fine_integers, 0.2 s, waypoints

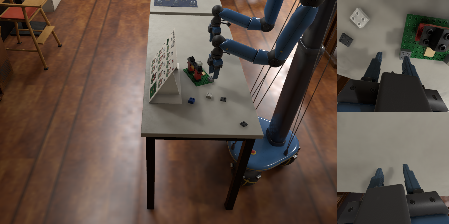R 395 -316 98, 0 0 -100, 25 -97 0, 46. L 437 56 88, 0 -1 -100, 33 -94 1, 48. Base. Camera 777 1620 1203, -4 -74 -67, -100 2 4
39536,-31566,9751,-31134,-3927,41,4636,43741,5553,8845,30921,5208,-55,4837,0,0,0

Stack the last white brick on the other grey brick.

39532,-31499,9721,-31138,-4085,41,4636,44899,13792,6998,31399,-1505,0,4837,-5,7,0
